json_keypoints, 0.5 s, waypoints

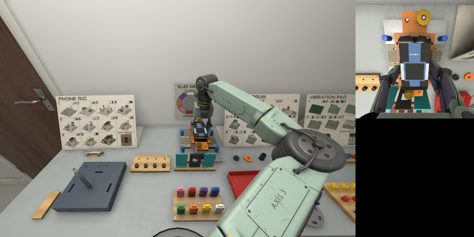R 739 -120 131, 0 0 -100, 0 -100 0, 66. Base. Head 0 36. Camera 244 0 558, 81 0 -59, 0 -100 0
{"arm": {"points": [739.0, -119.5, 251.4, 739.2, -76.5, 131.4, 739.2, -162.6, 131.5]}, "base": [0.0, 0.0, 0.000], "head": [0.001, 0.628]}

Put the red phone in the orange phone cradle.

{"arm": {"points": [739.1, -119.0, 225.9, 739.6, -78.2, 105.9, 739.0, -160.1, 105.9]}, "base": [-0.1, 0.0, 0.000], "head": [0.002, 0.629]}
